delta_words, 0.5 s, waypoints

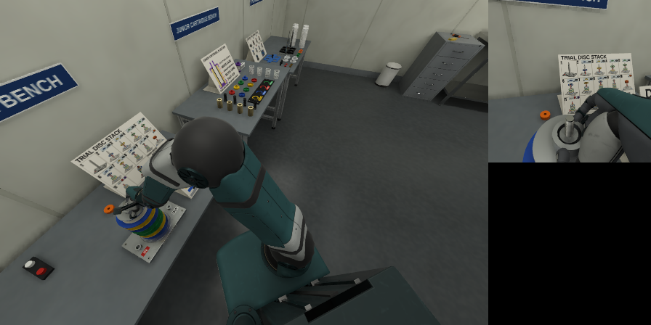R -442 602 247, -52 79 -33, -54 0 84, 26, tips 16 19 107, 16 74 108, 7 45 63. Base. Camera 850, 0 79 62, 100 0 0

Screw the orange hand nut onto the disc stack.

R right 19 up 60 away 19 tipaway 2 cw 1 tipright 1 open 12t499492505i499508505m500499508 B500500500
